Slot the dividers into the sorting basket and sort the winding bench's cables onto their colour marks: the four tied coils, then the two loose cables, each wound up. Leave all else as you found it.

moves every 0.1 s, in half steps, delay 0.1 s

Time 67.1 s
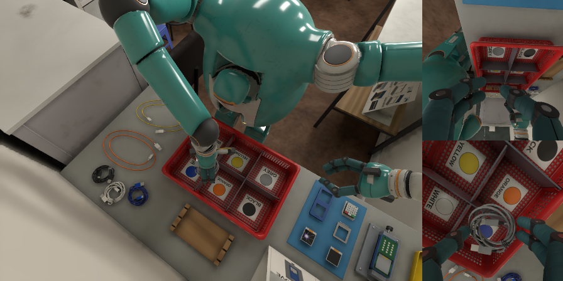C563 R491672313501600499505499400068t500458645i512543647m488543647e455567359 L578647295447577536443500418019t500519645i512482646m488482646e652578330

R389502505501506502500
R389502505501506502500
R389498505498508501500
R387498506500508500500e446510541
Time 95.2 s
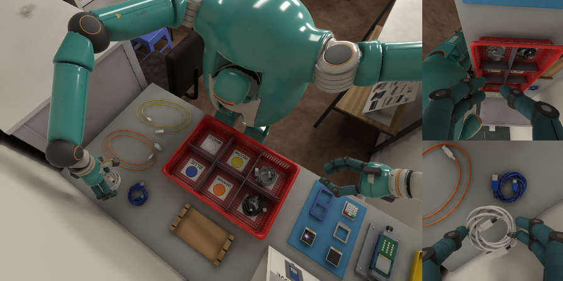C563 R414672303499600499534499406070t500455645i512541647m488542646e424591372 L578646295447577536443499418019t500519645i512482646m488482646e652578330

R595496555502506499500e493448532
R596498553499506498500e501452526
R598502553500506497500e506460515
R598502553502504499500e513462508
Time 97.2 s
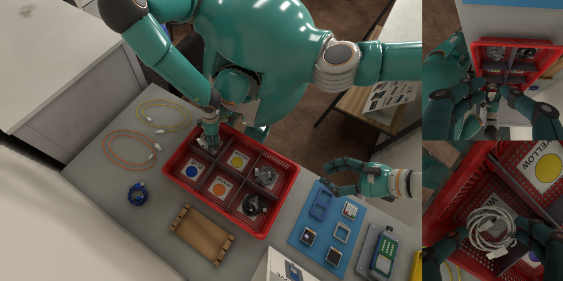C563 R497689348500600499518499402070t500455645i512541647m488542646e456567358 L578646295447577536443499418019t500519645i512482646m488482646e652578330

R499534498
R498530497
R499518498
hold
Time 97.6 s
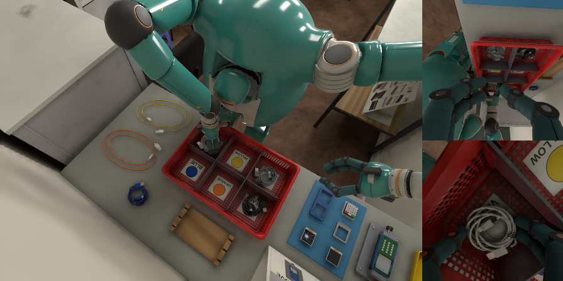C563 R497696348500600499518499402070t500455645i512541647m488542646e457574355 L578646295447577536443499418019t500519645i512482646m488482646e652578330

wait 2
R500500500
Rt500507500i500495500m500494500
Rt500502500i500498500m500498500
Rt500499500i500501500m500501500
Rt500498500i500502500m500502500
Rt500497500i500504500m500504500
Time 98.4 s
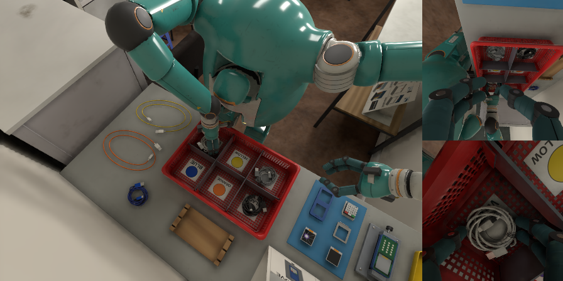C563 R497696347500600499518499402072t500453645i512542647m488543646e457575354 L578646295447577536443499418019t500519645i512482646m488482646e652578330

Rt500496500i500505500m500505500
Rt500495500i500509500m500507500
Ri500507500
hold
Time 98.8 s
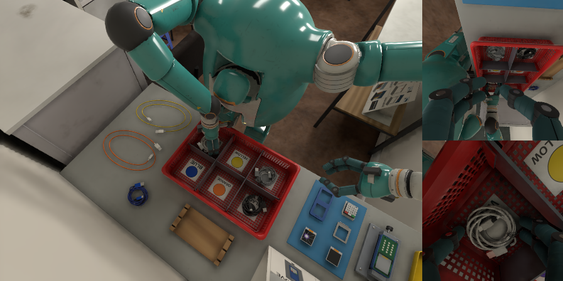C563 R497696348500600499518499402083t500449646i512548647m488549646e457575354 L578646295447577536443499418019t500519645i512482646m488482646e652578330

hold
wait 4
R500472500
R500442500
R499420498
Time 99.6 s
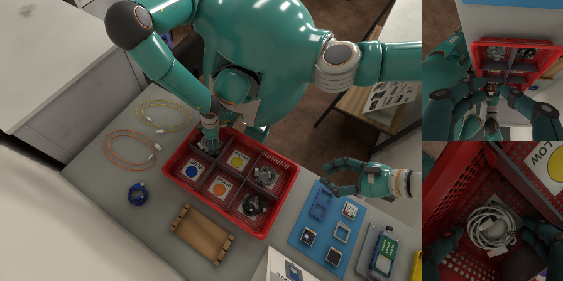C563 R497694347500600499518499402086t500448646i512551647m488551646e457573355 L578646295447577536443499418019t500519645i512482646m488482646e652578330

R494416495500496500500
R469424477502488499500
R444440459503480500500
R425466445501474502500
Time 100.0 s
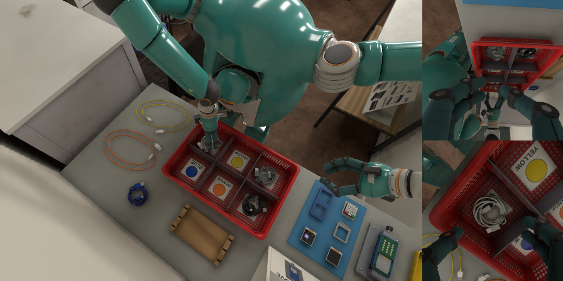C563 R495677345500600499522499402086t500448646i512551647m488551646e451561365 L578646295447577536443499418019t500519645i512482646m488482646e652578330

R416488437500468500500e437524529
R410498431500466500500e443534523
R410498431500466500500e449538518
R409498430498466501500e459540514
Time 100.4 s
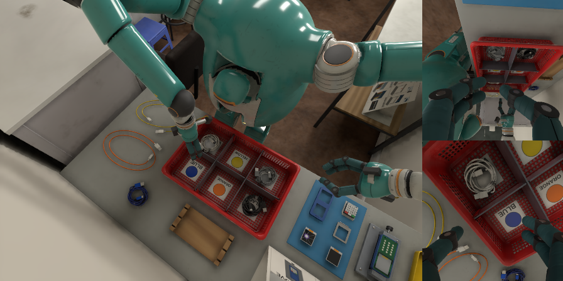C563 R475672330501600499545499411086t500448646i512551647m488551646e434567374 L578646295447577536443499418019t500519645i512482646m488482646e652578330

R410500431498466501500e467542506
R411498428498466501500e474542501
R410500431501466502500e481546494
R409496430498466501500e488544489
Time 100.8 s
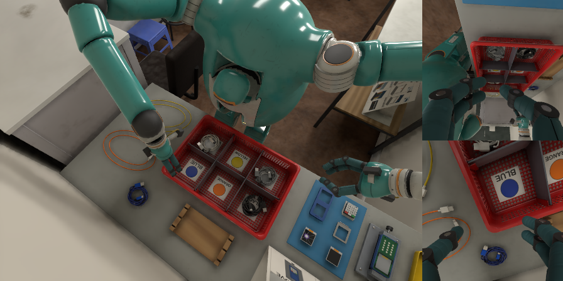C563 R458672317501600499563499422086t500448646i512551647m488551646e429574375 L578646295447577536443499418019t500519645i512482646m488482646e652578330

R408500428498466501500e495548482
R410512431500466500500e502558472
R415524435498468501500
R438554453498476501500
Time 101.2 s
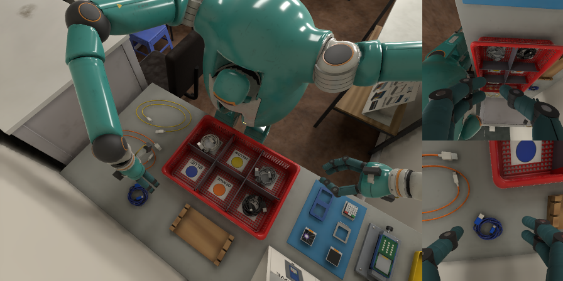C563 R438672302501600500580499440086t500448646i512551647m488551646e427585371 L578646295447577536443499418019t500519645i512482646m488482646e652578330

R464580474500486503500
R484576487
R497552495
R500526500
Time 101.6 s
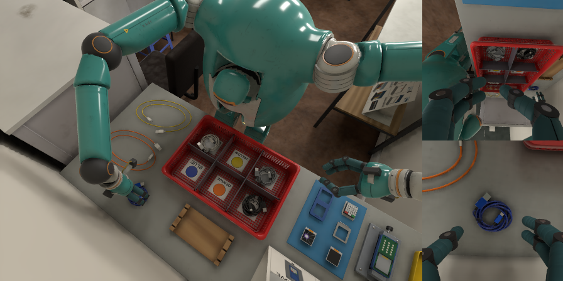C563 R429686296501600501587499450086t500448646i512551647m488551646e430600365 L578646295447577536443499418019t500519645i512482646m488482646e652578330

R500510500
hold
hold
R505518497e505506494
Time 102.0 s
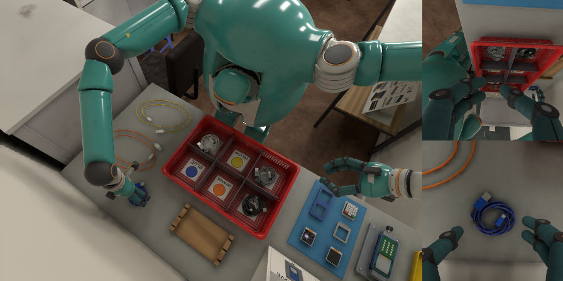C563 R429689295500600500587500450086t500448646i512551647m488551646e430602365 L578646295447577536443499418019t500519645i512482646m488482646e652578330

R508536494e510518490
R505542497499500498500e509526491
R500532497
R500520500
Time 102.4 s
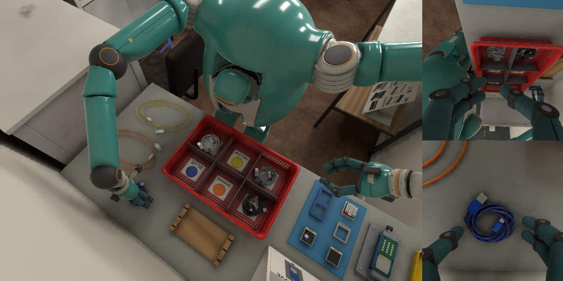C563 R429696294501600499587499450086t500448646i512551647m488551646e432607363 L578646295447577536443499418019t500519645i512482646m488482646e652578330

hold
hold
hold
Rt500512500i500492500m500491500
Rt500516500i500488500m500488500
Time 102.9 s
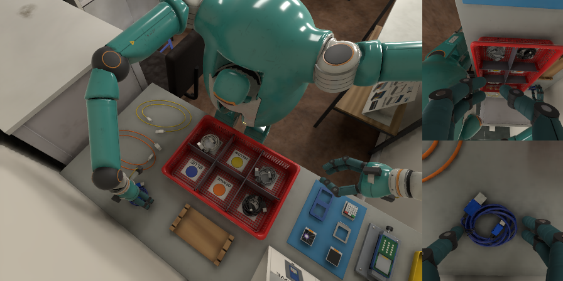C563 R430697295501600499587499450087t500447645i512551647m488551646e432607363 L578646295447577536443499418019t500519645i512482646m488482646e652578330

R501502502t500515500m500488500
Rt500509500i500488500m500488500
Rt500498500i500498500m500499500
Rt500502500i500496500m500498500
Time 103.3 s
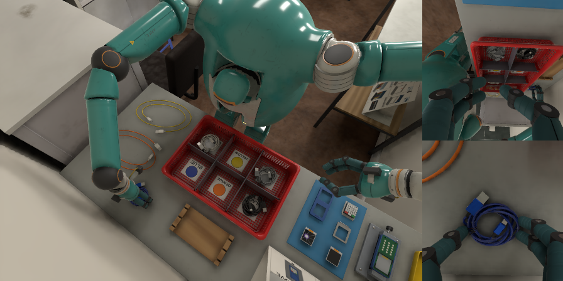C563 R429697295501600499587499450071t500455646i512544647m488541647e432607363 L578646295447577536443499418019t500519645i512482646m488482646e652578330

Rt500507500i500495500m500497500
hold
Rt500510499i500492499m500494499
Ri500491499
Rm500493499
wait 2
R498476501
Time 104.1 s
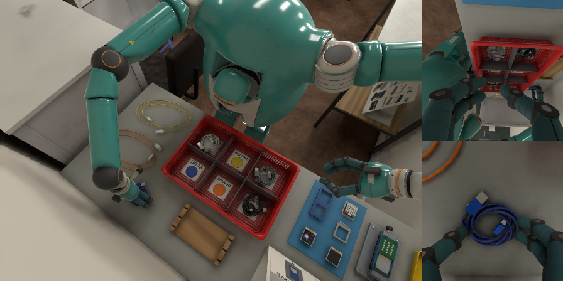C563 R430697295501600499587499450070t500455645i512543646m488540646e432607363 L578646295447577536443499418019t500519645i512482646m488482646e652578330

R500448503
R500424500
R504420502e495444511
R513418508500506500500
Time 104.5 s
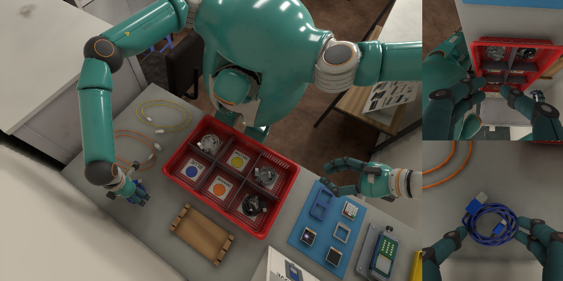C563 R430683295501600499587499450070t500455645i512543646m488540646e430598365 L578646295447577536443499418019t500519645i512482646m488482646e652578330

R529424516500516500500
R555446530502528499500
R579468540502538499500
R591488546500544500500e511444512
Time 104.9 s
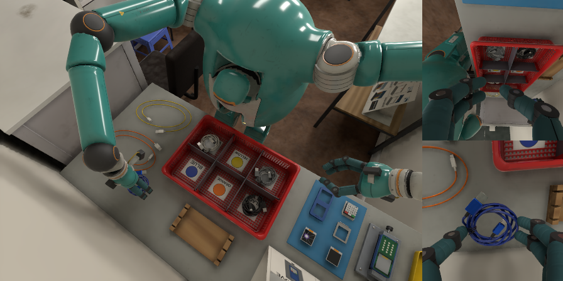C563 R441671301501600499576499435070t500455645i512543646m488540646e428585370 L578646295447577536443499418019t500519645i512482646m488482646e652578330

R594496546500546500500e520446503
R592500548502548499500e525454497
R594504546502548499500e529462492
R592500543502548499500e536460489
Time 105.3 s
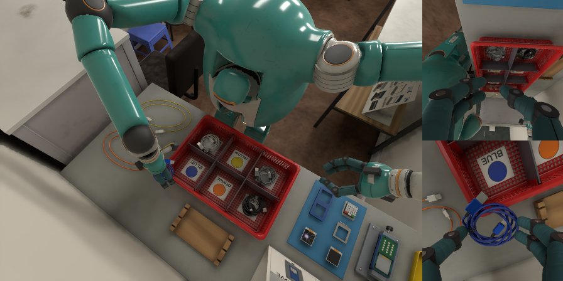C563 R461671311500600498549499413070t500455645i512543646m488540646e434574370 L578646295447577536443499418019t500519645i512482646m488482646e652578330

R590504544502546499500e541462486
R579520542502540499500e542476480
R563536534500532500500
R537554521500520500500
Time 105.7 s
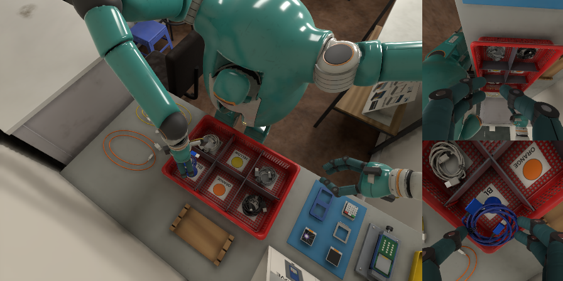C563 R477674319499600499524499403070t500455645i512543646m488540646e441569367 L578646295447577536443499418019t500519645i512482646m488482646e652578330

R514562510
R502562503500502497500
R500556500e508532480
R497546500e509526481
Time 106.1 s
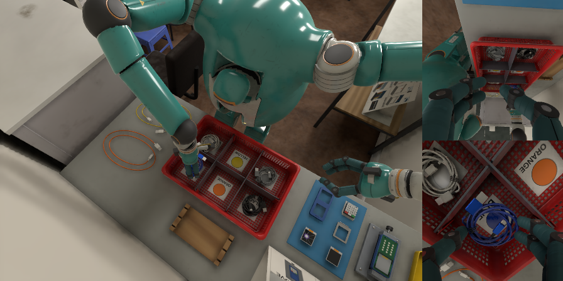C563 R480687321500600499518499402070t500455645i512543646m488540646e445574361 L578646295447577536443499418019t500519645i512482646m488482646e652578330

R500538500e507522485
R498534501e505522489
R500528500498500501500e506518491
R500518500
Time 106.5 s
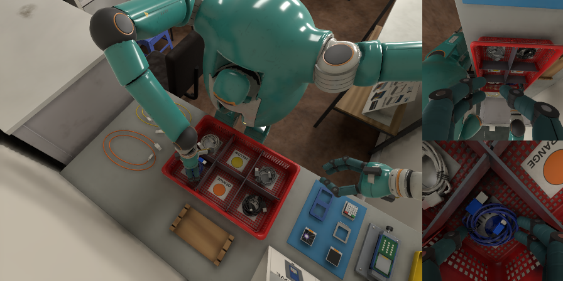C563 R480695321500600499518499402070t500455645i512543646m488540646e447580357 L578646295447577536443499418019t500519645i512482646m488482646e652578330

R501508502
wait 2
Rt500507500i500494500m500496500
Rt500502500i500498500m500499500
Rt500499500i500501500m500501500
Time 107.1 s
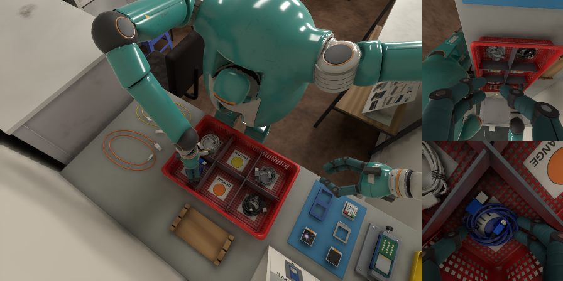C563 R480696321500600499518499402070t500454645i512543646m488540646e447581357 L578646295447577536443499418019t500519645i512482646m488482646e652578330

Rt500498500i500502500m500502500
Rt500497500i500503500m500503500
Rt500496500i500504500m500505500
Rt500494500i500507500m500510500
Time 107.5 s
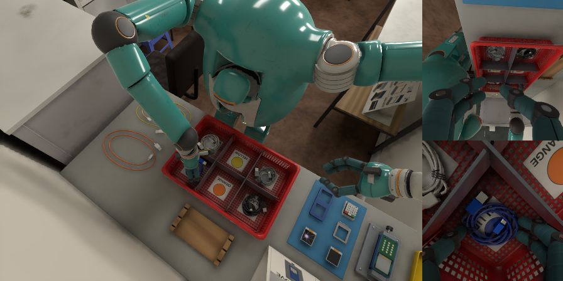C563 R480696321500600499518499402076t500451645i512546647m488543646e447581357 L578646295447577536443499418019t500519645i512482646m488482646e652578330

Rt500496500
Ri500504500
hold
hold
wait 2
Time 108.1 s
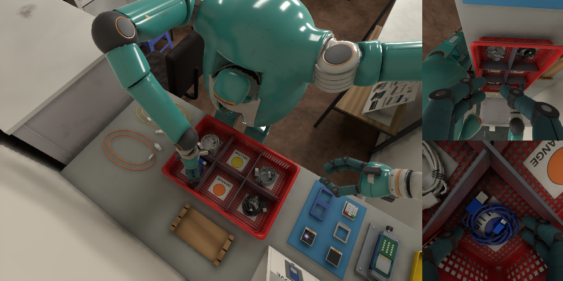C563 R480696321500600499518499402087t500447645i512551647m488551646e447581357 L578646295447577536443499418019t500519645i512482646m488482646e652578330

hold
R500470500
R500440503
R497420502
R489418505502498499500e482448537
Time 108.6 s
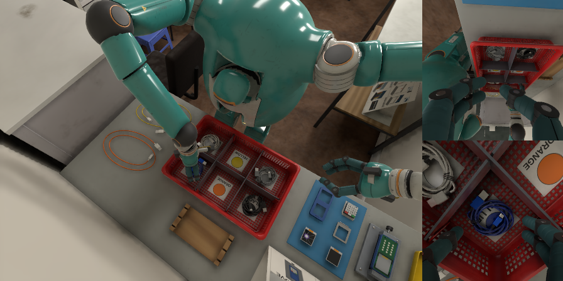C563 R479686321500600498518499402087t500447645i512551647m488551646e444574361 L578646295447577536443499418019t500519645i512482646m488482646e652578330

R462424509502492499500
R435438519500486500500
R414456527500480500500
R404470531501478502500e439490570
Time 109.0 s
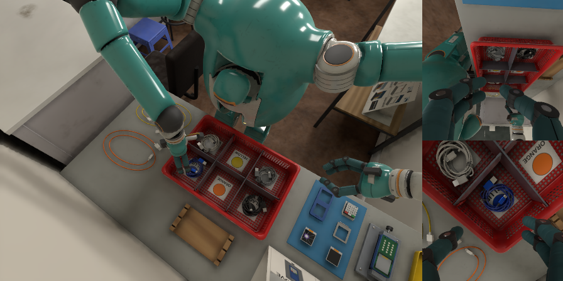C563 R470673324500600498525498403087t500447645i512551647m488551646e438567370 L578646295447577536443499418019t500519645i512482646m488482646e652578330

R399474534503478500500e443494572
R399470534501478502500e446496577
R397472534501478502500e450502579
R398472533501478502500e458504576
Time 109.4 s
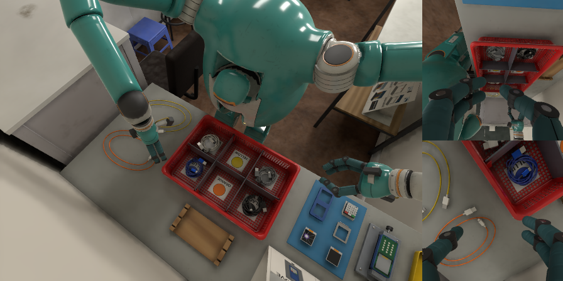C563 R448667331500600499541499409087t500447645i512551647m488551646e425566386 L578646295447577536443499418019t500519645i512482646m488482646e652578330

R401470533501478502500e465506571
R408474533503480500500e470508565
R428478526502484499500e481504550
R449484518500488500500
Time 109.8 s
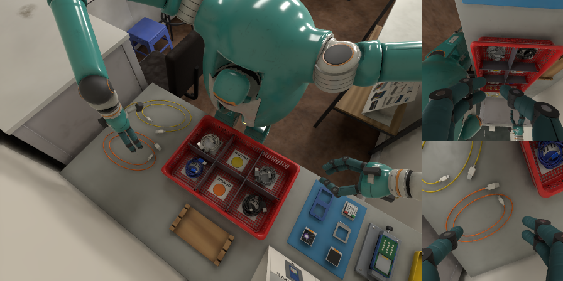C563 R428661338500600499554499416087t500447645i512551647m488551646e417567402 L578646295447577536443499418019t500519645i512482646m488482646e652578330

R474492508
R492498503501498502500
R500500500
hold
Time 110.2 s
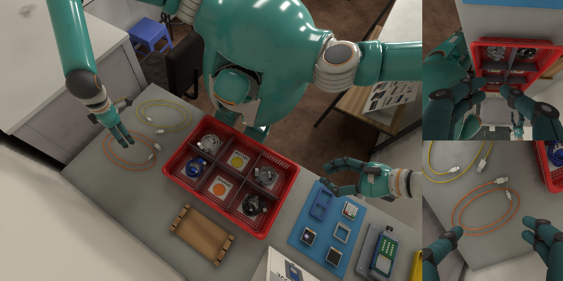C563 R423659340500600500558500418087t500447645i512551647m488551646e415568407 L578646295447577536443499418019t500519645i512482646m488482646e652578330

hold
hold
B496501500
B485503500
B470506501
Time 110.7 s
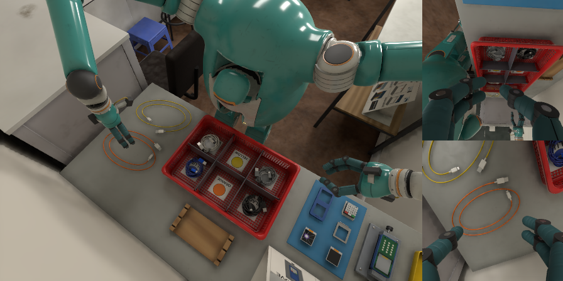C563 R423660341500600500558500418087t500447645i512551647m488551646e416568407 L578646295447577536443500418019t500519645i512482646m488482646e653578331

B456509501
B448511501
B445512502
B448512502
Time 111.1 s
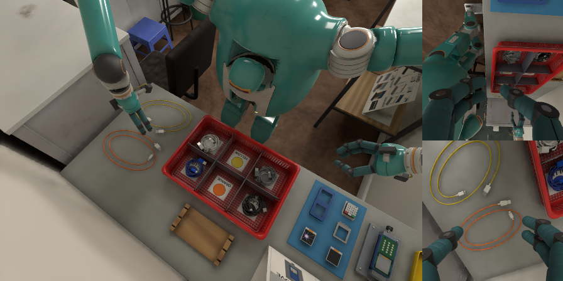C563 R438659354500600500558500418087t500447645i512551647m488551646e428567419 L593646309447577536443499418019t500519645i512482646m488482646e665578342

B457510501
B470506500
B486502500
hold
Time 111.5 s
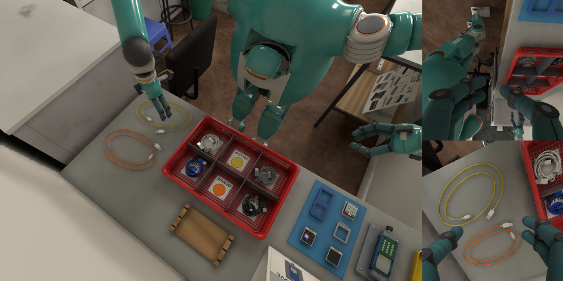C563 R452659366499600499558500419087t500447645i512551647m488551646e443567432 L607646322447577536443499418019t500519645i512482646m488482646e681578357

hold
hold
hold
hold
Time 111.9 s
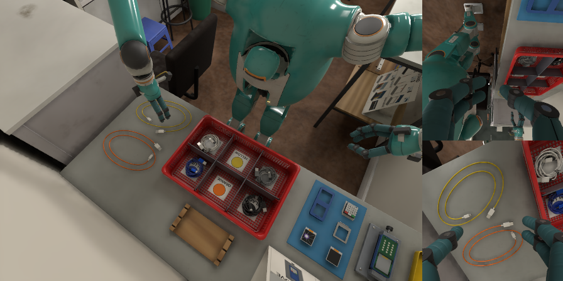C563 R450659365500600500558500419087t500447645i512551647m488551646e442568432 L605646320447577536443499418019t500519645i512482646m488482646e680578356

hold
hold
hold
hold
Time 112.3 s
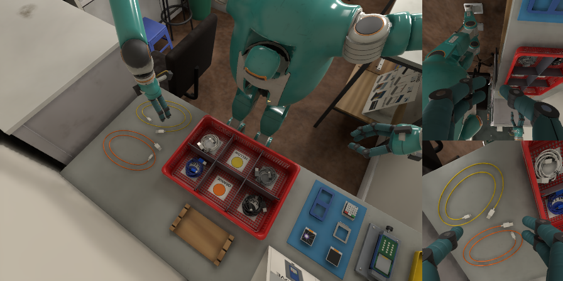C563 R450659365500600500558500419087t500447645i512551647m488551646e443568432 L606646321447577536443499418019t500519645i512482646m488482646e680578356

hold
Rt500498501i500502501m500503501
Rt500491502i500509502m500509502
Rt500485502i500515501m500516501
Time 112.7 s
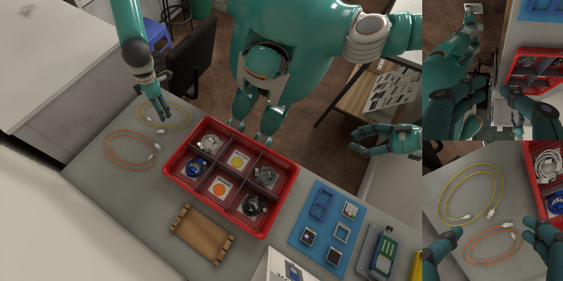C563 R451659365500600500558500419089t500446646i512553647m488553647e443567432 L606646321447577536443499418019t500519645i512482646m488482646e680578357

Rt500482500i500516500m500518500
Ri500514498m500514498
Rt500491498m500508499
Rt500496499i500505499
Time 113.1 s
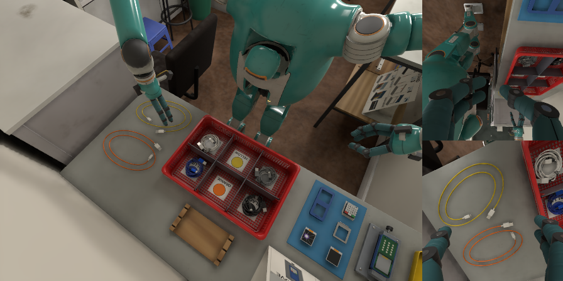C563 R451659365500600500558500419126t500428646i512571647m488572647e443568432 L606646321447577536443499418019t500519645i512482646m488482646e680578357

Rm500501500
hold
Lt500505502i500495502m500494502
Lt500522506i500478505m500478506
Lt500539505i500461504m500458504
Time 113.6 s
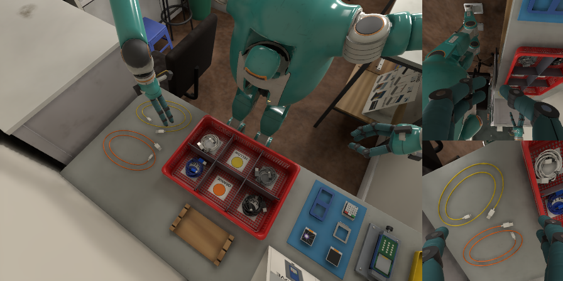C563 R451659365500600500558500419126t500425646i512574646m488574647e443568432 L606646321447577536443499418021t500519645i512482647m488482646e680578357

Lt500546500i500456500m500453500
Lt500538495i500461495m500463495
Lt500523494m500479495
Lt500511496
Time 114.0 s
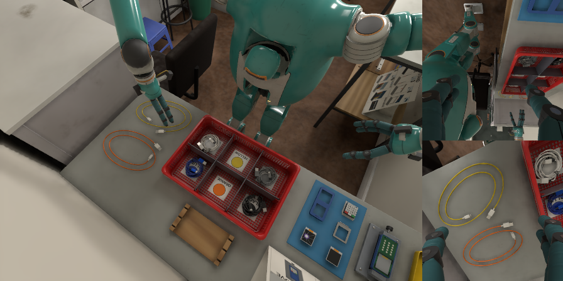C563 R451659365500600500558500419126t500425646i512574646m488574647e443568432 L606646321447577536443499418119t500569648i512433649m488432649e680578357

hold
Lt500501500
E491487
E476464
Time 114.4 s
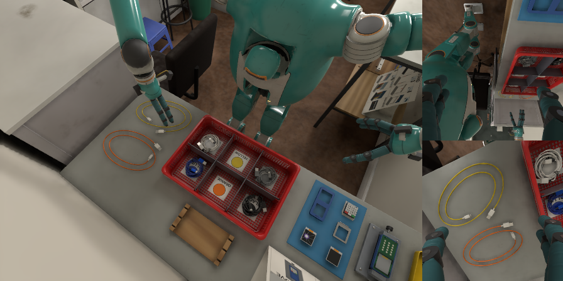C563 R451659365500600500558500419126t500425646i512574646m488574647e443568432 L606646321447577536443499418126t500576646i512426646m488427647e680578357

E462443
E460441
E472458
hold
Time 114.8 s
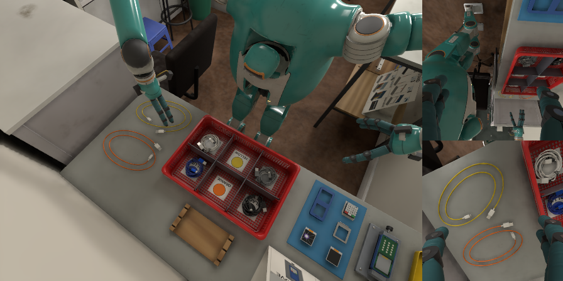C563 R451659365500600500558500419126t500425646i512574646m488574647e443568432 L606646321447577536443499418126t500575646i512426646m488427647e680578357

hold
hold
hold
hold
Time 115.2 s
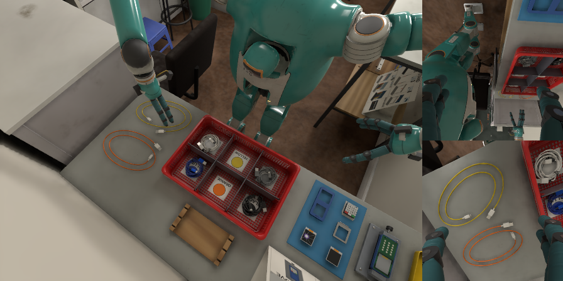C563 R451659365500600500558500419126t500425646i512574646m488574647e443568432 L606646321447577536443499418126t500575646i512426646m488427647e680578357

hold
R497502500500476500500t500505500i500495500m500495500
R496504499500450500500t500512500i500488500m500488500
R494506497500436500500i500488500
R493506499500434500500t500510499i500489499m500490499e494510500
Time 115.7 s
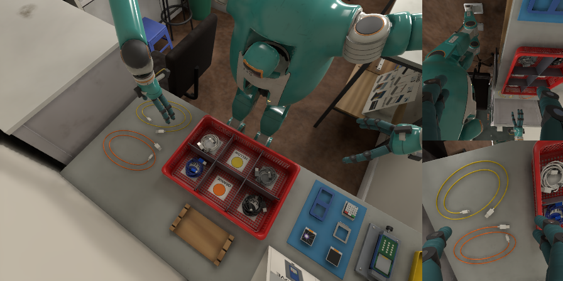C563 R450660365500600500580500440112t500435646i512564647m488564647e441570432 L606646321447577536443499418126t500575646i512426646m488427647e680578357

R493506499500432500500t500507500i500489500m500490500
R494506497500432500500t500506500i500488500m500489500
R494508497500432500500t500506500i500488500m500488500
R496510499500432500500t500506500i500488499m500489500e496512499
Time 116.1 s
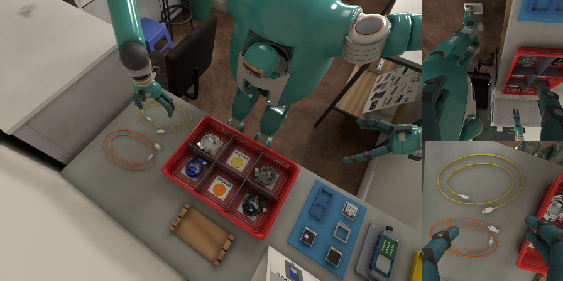C563 R449661364500600500599500486092t500442646i512551647m488552647e440573432 L606646321447577536443499418126t500575646i512426646m488427647e680578357

R496510499501432499500t500507499i500488493m500489495e497510497
R494508497501432499500t500508499i500488488m500488490e496512496
R494512497501432499500t500509500i500487486m500487485e494516494
R494512497501432499500t500509497i500489490m500489488e496516493
